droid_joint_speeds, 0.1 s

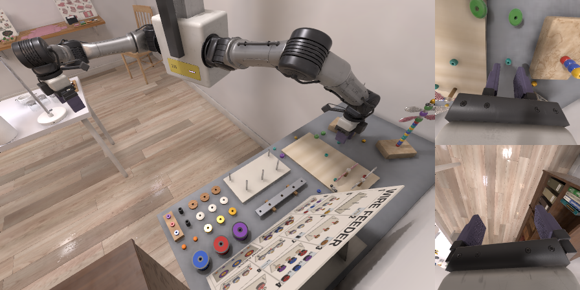R joints 94 21 -72 84 -88 110 -116, 559 -81 1087, 0 0 -100, 0 100 0, 94. L joints 130 58 94 98 72 50 102, -33 728 844, 0 1 -100, -95 33 0, 29. Torso joints 330. Base. Camera 693 727 1450, -50 -48 -72, -61 79 -10

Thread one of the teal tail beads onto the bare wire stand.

[0.00, 0.00, 0.00, 0.00, 0.00, 0.00, 0.00, 0.00, -0.01, 0.09, 0.13, -0.03, 0.04, -0.13, -0.03, 0.70, 0.000, 0.000, 0.000, 0.00]
